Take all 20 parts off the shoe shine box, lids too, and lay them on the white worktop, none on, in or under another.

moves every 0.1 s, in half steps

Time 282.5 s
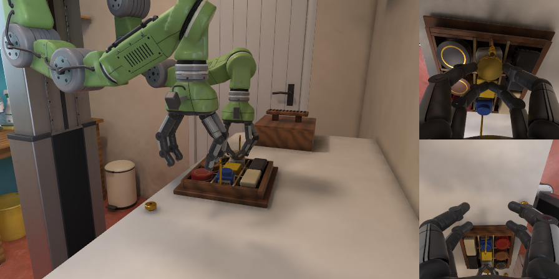C516 R490547384501600500405501531061t519462646i518538647m482537647r482462646e425507420 L519567455497599490598501480036t518527646i518475646m482495646r482505646e459513507

L504498500500464500500
L503498501500464500500
L503498501500464500500
L503498501500462500500
L503498501499462498500
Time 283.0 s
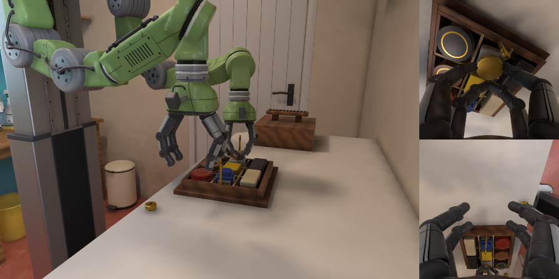C516 R490548384501600500405501531061t519462646i518538647m482537647r482462646e425507420 L520567455501599490599501514036t518527646i518474646m482495646r482505646e459514507

L503498501500464500500
L502498504500464500500
L502498504500462500500
L502500504500464500500
L503498503500464500500
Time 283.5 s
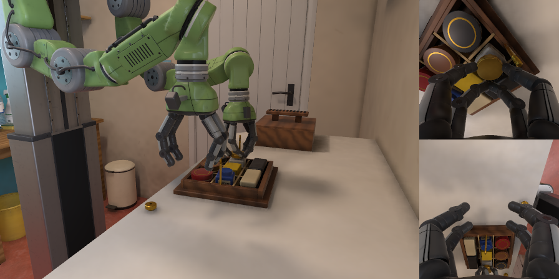C516 R490548384501600500405501531061t519462646i518538647m482537647r482462646e425507420 L521567455504599491588501547036t518527646i518475646m482495646r482505646e458516507

L502498504500468500500
L500498504500472500500
L500498504500480500500
L499498503500486500500
hold
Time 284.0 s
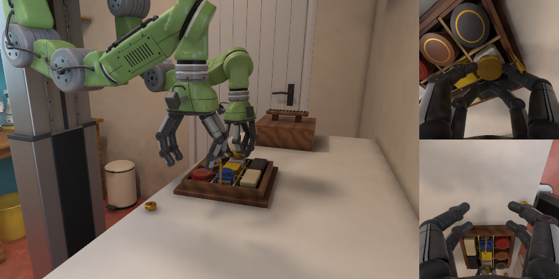C516 R490547384501600500405501531061t519462646i518538647m482537647r482462646e425507420 L522567456506600492575501566036t518527646i518475646m482495646r482505646e458516507

hold
L501494502
L502490504
L499490503
L497492503
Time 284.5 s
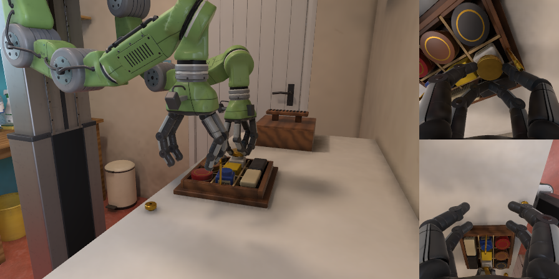C516 R490548384501600500405501531061t519462646i518538647m482537647r482462646e425507420 L522565456506600492575500566036t518527646i518475646m482495646r482505646e458516507

L498494501
L499496503500498500500
hold
hold
hold
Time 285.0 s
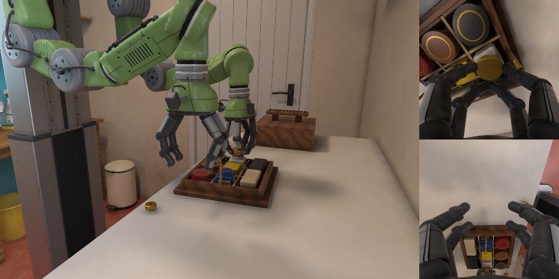C516 R490548384501600500405501531061t519462646i518538647m482537647r482462646e425507420 L522565456506600492574500567036t518527646i518475646m482495646r482505646e458516507

Rt500505500i500495500m500495500r500505500 L497480499500504500500e507504495
L498460496500506500500
Rt500505500i500495500r500505500 L498434496499506498500
Ri500495500m500495500r500504500 L498420505500508500500
Rt500508499i500488498m500488498r500512498 L498434533501502502500
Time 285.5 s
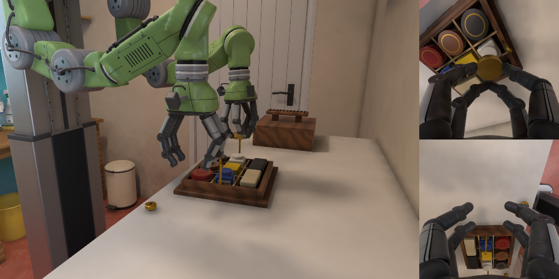C516 R490548384501600500405501531048t519468646i518532647m482531647r482468646e425508420 L522551456506599492578500563036t518527646i518475646m482495646r482505646e459513506

Rt500501500i500499500m500499500r500501500 L500456563503494503500
Rm500503500 L502478584503488503500
Rr500495501 L505494591503484503500
Rt500498500 L507502592503482503500
L507502592503484503500
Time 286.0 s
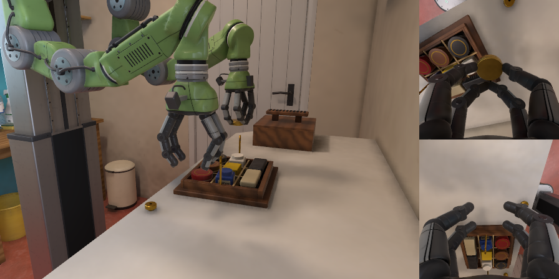C516 R490547384501600500405501531047t519468646i518531647m482531646r482469646e425508420 L523547478505600494569501572036t518527646i518475646m482495646r482505646e457511514

L509502591503484503500
R499498503 L509504589503484503500
R503498514502498499500 L510506589503484503500
R510496530 L510506589503486503500
R519496546502496499500 L510510587503488503500
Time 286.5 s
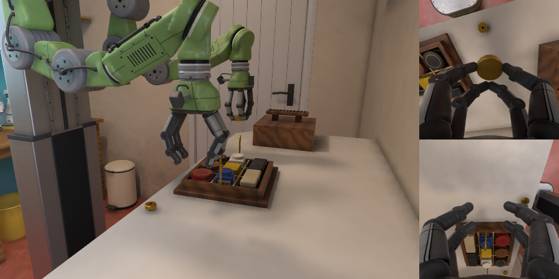C516 R492547389501600501405501530048t519468646i518531647m482532646r482469646e426508421 L526548502503600496559501581036t518527646i518475646m482495646r482505646e454511523

R525496557504494498500 L511514584503488501500
R527496560504494498500 L513516585503490501500
R525496561504496498500 L516514586503490501500
R524496564506496498500 L519514587503490501500
R522496564506494498500 L517514588503490501500
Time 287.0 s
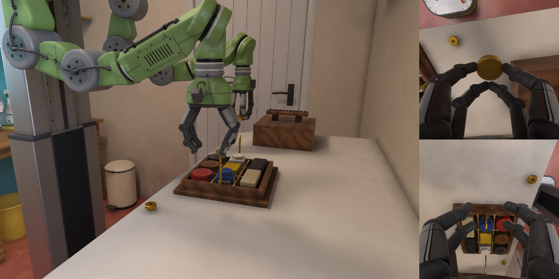C516 R500546405502600504403501525048t519468646i518531647m482532646r482469646e429508425 L530553525502600498551501586036t518527646i518475646m482495646r482505646e455512529

R522498564504494500500 L514514587503488501500
R524500564504494500500e516494517 L513516583503488501500
R524500564506494498500 L513514583503490501500
R524500564506496498500 L512514582503490501500
R523502562506496498500 L511516580503490501500
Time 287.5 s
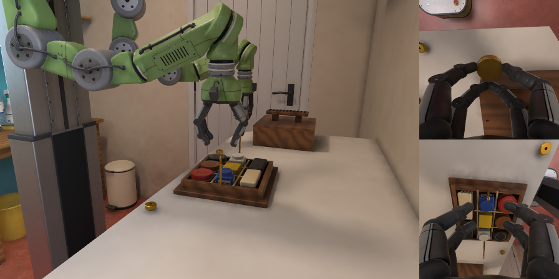C516 R506547422502600508402500521048t519468646i518531647m482532646r482469646e432507431 L534557547500600499542501591036t518527646i518475646m482495646r482505646e460513535

R521508556504494498500 L511524575503490501500
R514526544504496498500 L507548560503492501500e512506519
R508544531 L504568542502496499500
R502558514502498499500 L505570522
R501562502 L506562510
